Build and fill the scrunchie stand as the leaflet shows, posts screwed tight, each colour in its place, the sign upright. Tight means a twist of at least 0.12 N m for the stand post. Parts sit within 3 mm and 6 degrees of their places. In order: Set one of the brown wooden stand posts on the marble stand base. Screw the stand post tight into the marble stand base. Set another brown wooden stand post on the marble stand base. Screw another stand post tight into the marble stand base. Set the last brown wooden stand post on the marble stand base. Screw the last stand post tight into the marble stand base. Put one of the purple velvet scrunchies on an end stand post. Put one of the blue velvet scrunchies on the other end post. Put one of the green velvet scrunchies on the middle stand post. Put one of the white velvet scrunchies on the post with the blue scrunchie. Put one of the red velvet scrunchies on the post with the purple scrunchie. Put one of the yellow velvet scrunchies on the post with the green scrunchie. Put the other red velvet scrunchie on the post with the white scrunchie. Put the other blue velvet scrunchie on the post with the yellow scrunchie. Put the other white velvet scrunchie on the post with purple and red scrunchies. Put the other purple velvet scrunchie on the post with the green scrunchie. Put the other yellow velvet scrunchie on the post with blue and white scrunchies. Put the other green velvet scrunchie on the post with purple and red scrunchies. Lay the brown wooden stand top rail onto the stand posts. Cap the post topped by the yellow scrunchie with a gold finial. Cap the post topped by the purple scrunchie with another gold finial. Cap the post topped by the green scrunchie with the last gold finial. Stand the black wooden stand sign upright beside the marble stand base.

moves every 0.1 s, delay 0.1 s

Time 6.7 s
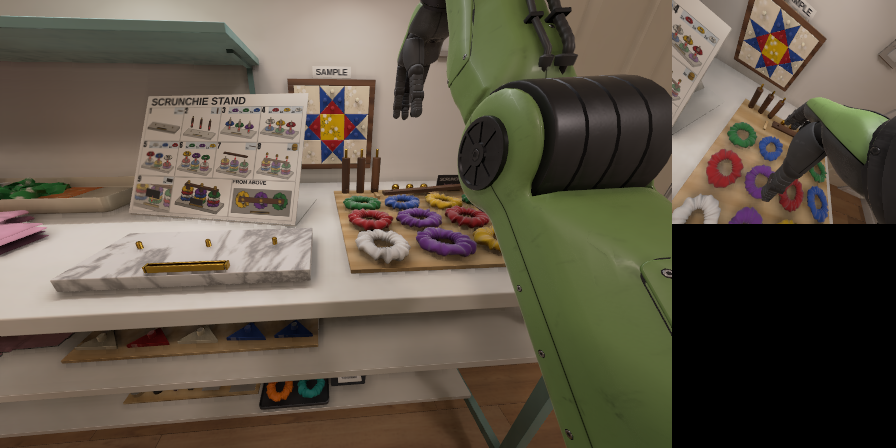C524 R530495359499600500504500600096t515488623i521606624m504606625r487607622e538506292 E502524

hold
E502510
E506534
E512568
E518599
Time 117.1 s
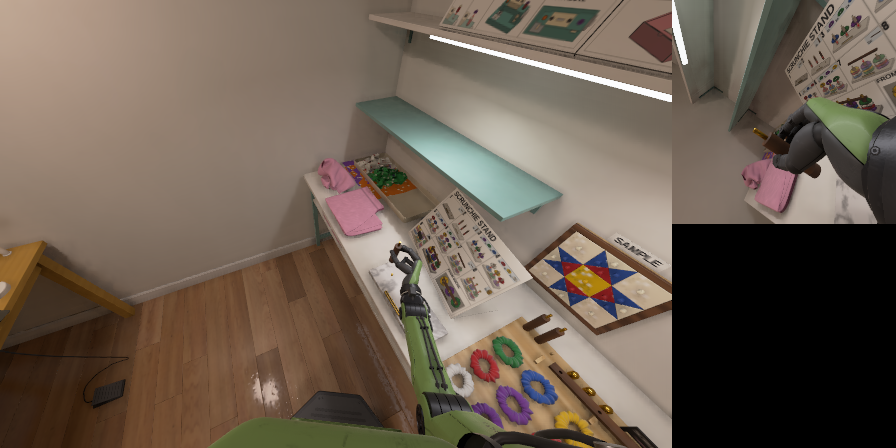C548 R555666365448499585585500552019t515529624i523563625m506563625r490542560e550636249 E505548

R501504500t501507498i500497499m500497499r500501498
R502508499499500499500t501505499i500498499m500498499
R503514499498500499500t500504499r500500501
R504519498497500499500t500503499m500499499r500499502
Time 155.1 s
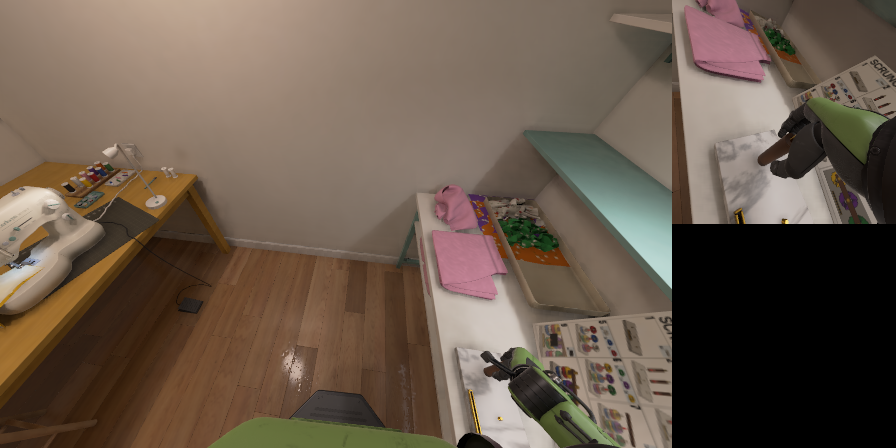C548 R612678278500600501578499562039t515520624i524574625m506574625r490540566e608596197 E505548

R500500500500481501500
R500500500500481501500
R501499500499482501500
R500499500499482500500
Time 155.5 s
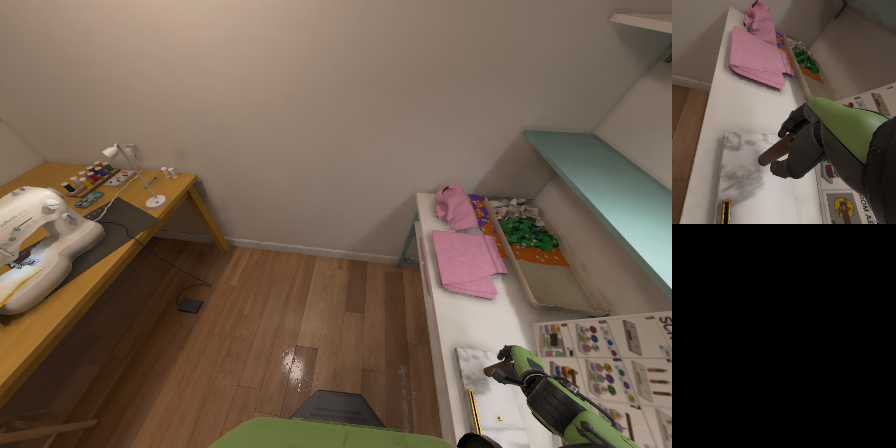C548 R612678278500600500558500581039t515520624i524574625m506574625r490540566e614586199 E505548

R500499500499481500500
R500499500499481501500
R500499500499481501500
R500500500499481500500
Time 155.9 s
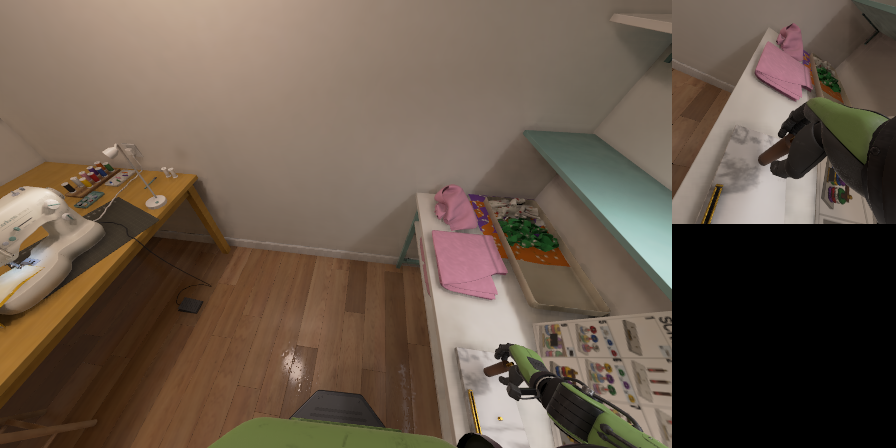C548 R612677278499600499533502594039t515520624i524574625m506574625r490540566e619578203 E505548

R500500500500481500500
R500499500500481500500
R500499500501484500500
R500500500501488501500
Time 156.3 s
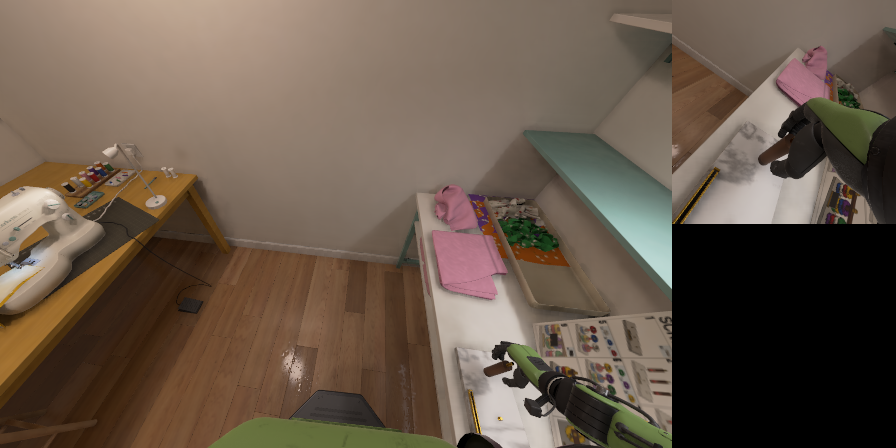C548 R612677278500600499507501600039t515520624i524574625m506574625r490540566e622574207 E505548

R500500500501493501500
R500499500
hold
R500500500
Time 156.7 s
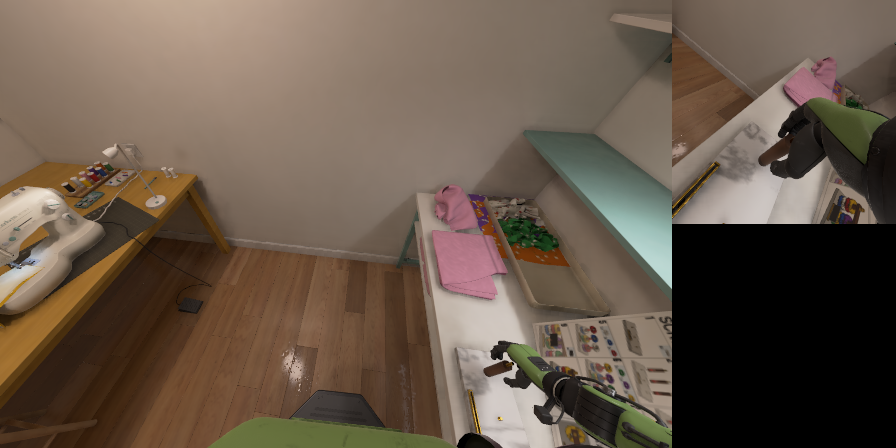C548 R612677278499600500500500600039t515520624i524574625m506574625r490540566e622573208 E505548

R500500500500500499500
hold
R500500500500500500500
Rt500509500i500492500m500492500
Rt500505500i500498500m500499500
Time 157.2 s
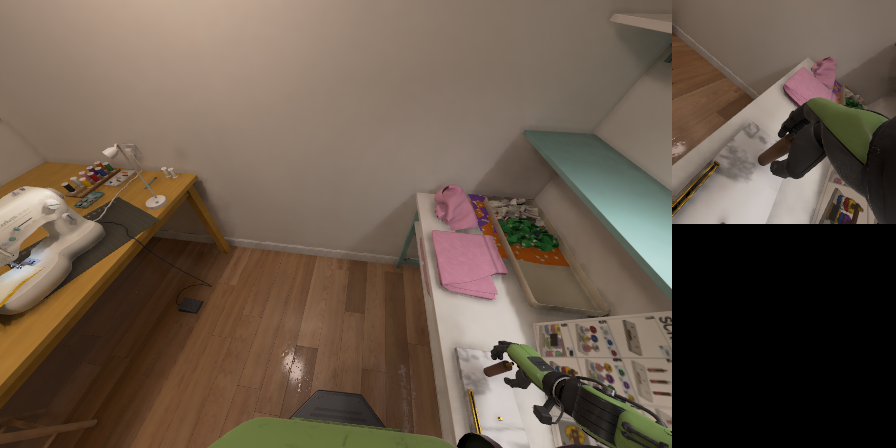C548 R612677278499600500500500600039t515520624i524574625m506574625r490540566e622573208 E505548

Rt501519496i499491498m500492498r500500498
Rt500504500i500495500m500496500r500500501
Ri500496500m500496500r500500501
Rt499494501i500503501m500498501
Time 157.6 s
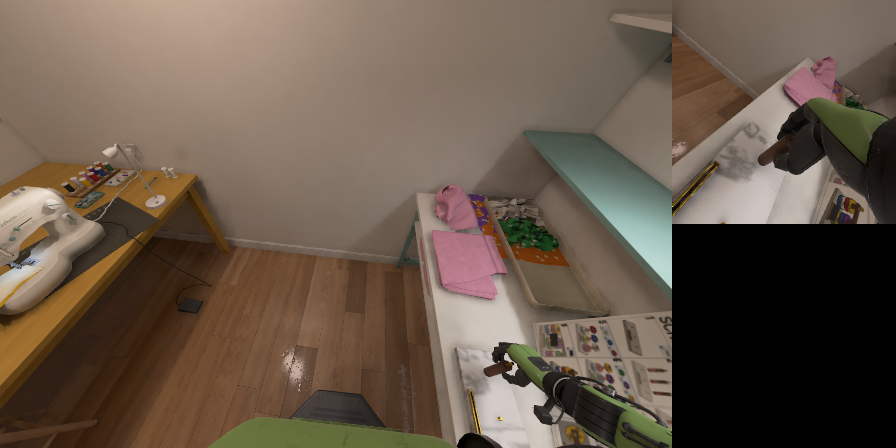C548 R612677278499600500500500600021t515531624i523566625m506566624r490540565e622573208 E505548

Rt500501500i500499500m500500501
Rt501517495i499491498m500493498r500500498
Rt504532488i498483495m499486494r500500497
Rt504536483i497480493m499483492
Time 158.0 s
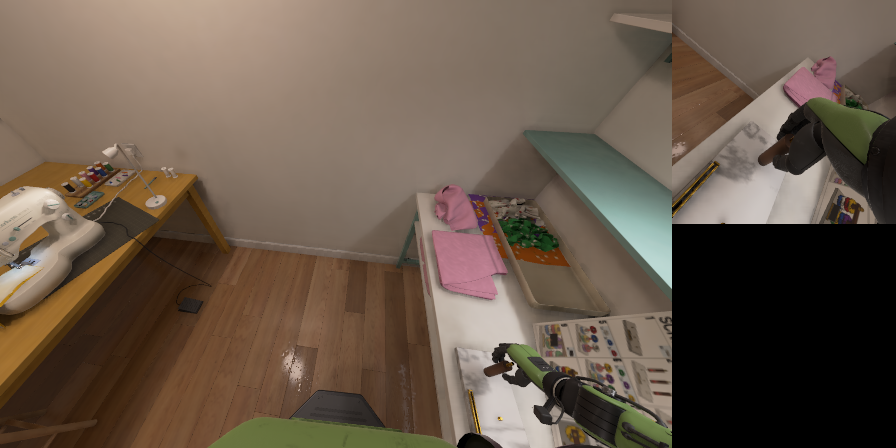C548 R612677278499600500500500600017t515532624i524565625m506564625r490540565e622573208 E505548

Rt504530486i498483494m499486494r500500497
Rt503527489m500487495r500500497
Rt503522492i498486496m500490496
R499500501499503500500t502518494i498489497m500492497r500500497
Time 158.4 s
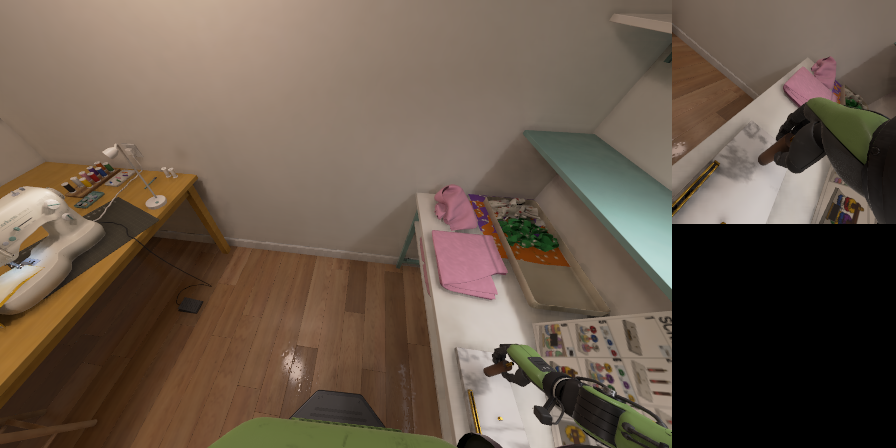C548 R612677278499600500500500600015t515533624i524564625m506563624r490540561e622573208 E505548

R499500500499507500500t502514496i498491498m500494498
R499500500499513500500t501511497i499493498m500496499r500501497
R499500500499517500500t502509497i499495498m500498499r500501497
R500501500500519500500t502507498i499496499m500498499
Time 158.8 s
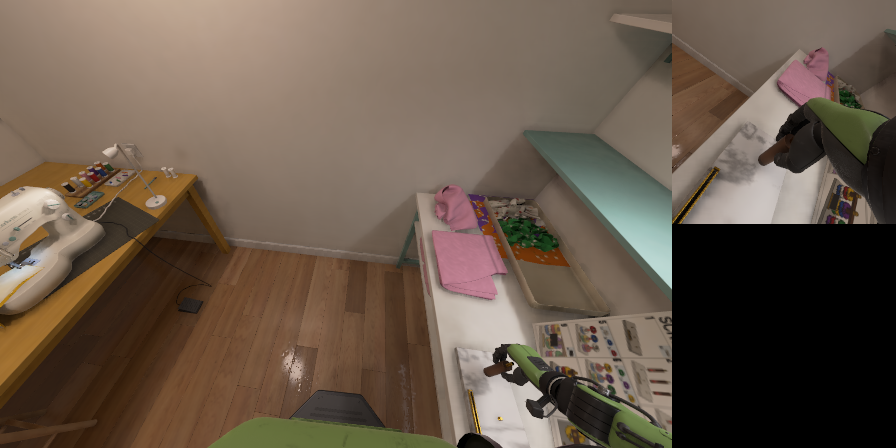C548 R612677278499600498517502598017t514532624i524564625m506563625r490541558e621575206 E505548

R500501499500519500500t502506498m500499499r500501498
R500500499500519499500t503508498i499495499m500498499r500502499
R500501500501519499500t503512497i499493498m500495499
R500501500501519500500t503511497m500495499
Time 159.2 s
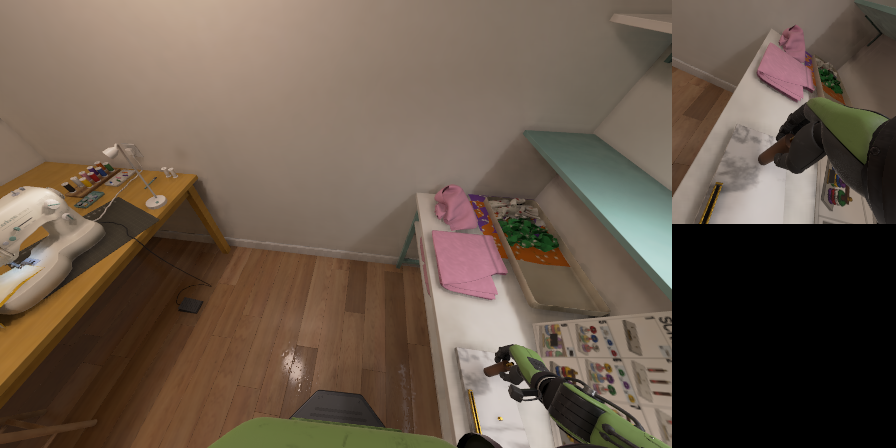C548 R612677278499600499544501590017t515532624i524564625m506563624r490543556e617581201 E505548

R500501500501519500500t502510497i499494498m500497499
R500501500501519499500t503511497i498493498m500496499
R500501500500519499500
R500501500500519500500t503513496
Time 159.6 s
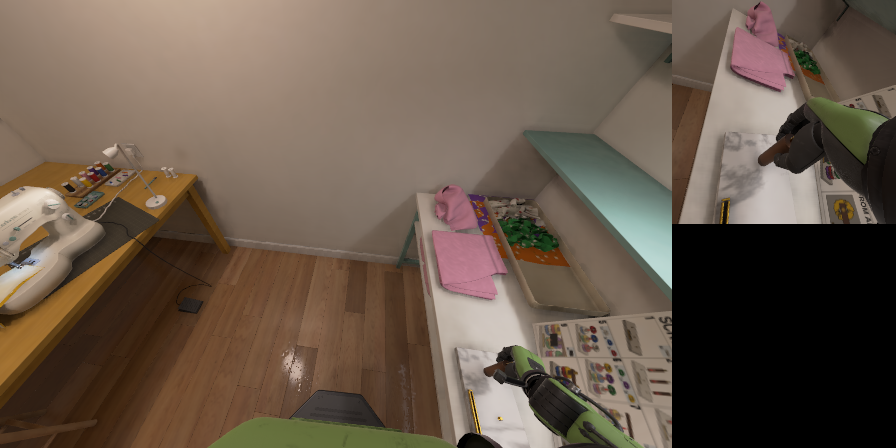C548 R612677278500600501567499574017t515532624i524564625m506563625r490543556e612590198 E505548

R500502500500519500500m500496498
R500501500500519500500t502512497
R500501500500519500500t502511497
R501501501499519500500
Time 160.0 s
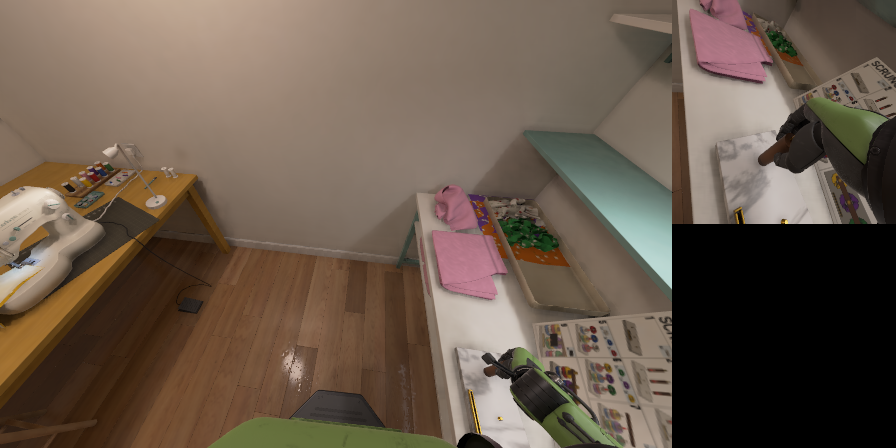C548 R612677278500600501585499552017t515532624i524564625m506563625r490543556e605600197 E505548

R501501501499519500500
R501501500500519500500
R501501500500519501500
R501501500499519501500
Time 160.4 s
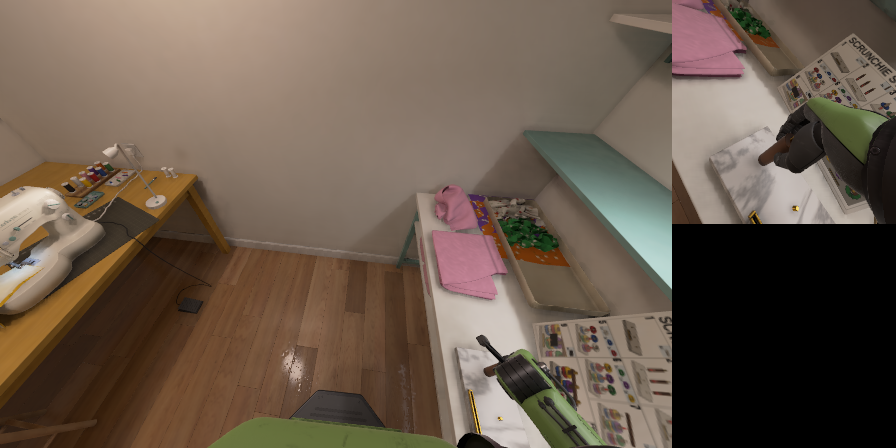C548 R612677278499600501596500527017t515532624i524564625m506563624r490543556e599608200 E505548

R501501500499519500500
R501500499500519500500
R501500499500519500500
R501501499499519500500
